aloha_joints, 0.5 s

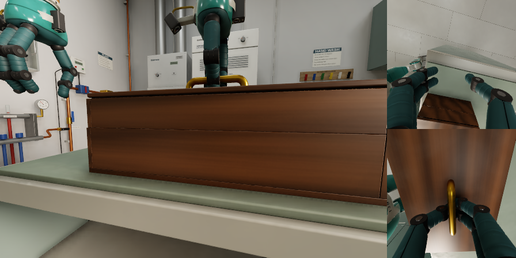R joints 133 60 -72 112 -66 97 -74, 422 -82 984, 0 -2 -100, 93 -37 1, 0, tips 0 -2 142, 12 0 143, -12 0 144. L joints 120 74 -62 99 -74 107 45, 508 226 996, 0 0 -100, 98 -19 0, 51, tips 0 35 146, 12 -33 147, -12 -33 147. Torso joints 355. Base. Camera 182 -13 941, 99 -14 -9, -14 -99 0
[2.101, 1.293, -1.088, 1.724, -1.289, 1.860, 0.790, 0.41, 0.000, 0.035, 0.146, 0.012, -0.033, 0.147, -0.012, -0.033, 0.147, 2.316, 1.040, -1.253, 1.951, -1.159, 1.698, -1.299, 0.00, 0.000, -0.002, 0.142, 0.012, 0.000, 0.143, -0.012, 0.000, 0.144, 0.355, 0.000, 0.000, 0.000]

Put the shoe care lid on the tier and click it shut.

[2.101, 1.290, -1.089, 1.720, -1.291, 1.861, 0.788, 0.41, 0.000, 0.035, 0.146, 0.012, -0.034, 0.147, -0.012, -0.034, 0.147, 2.297, 1.039, -1.259, 1.959, -1.178, 1.685, -1.299, 0.00, 0.000, 0.016, 0.130, 0.012, -0.013, 0.136, -0.012, -0.014, 0.135, 0.355, 0.000, 0.000, 0.000]
